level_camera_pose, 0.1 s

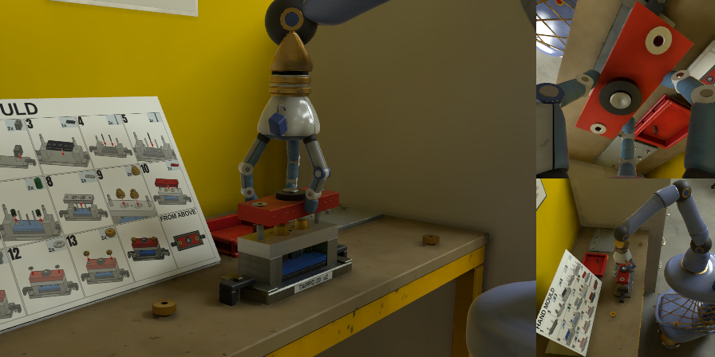R 30 171 867, -1 100 1, -75 -1 66, 76, tips 0 -41 148, 40 28 148, -40 28 147. Base. Camera 295, 0 16 99, 100 -1 0
R507543467499600501425499566076t500500500i500500500m500500500 B500500500

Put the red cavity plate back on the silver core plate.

R508544467499600501425499566061t500538485i499477498m500478498
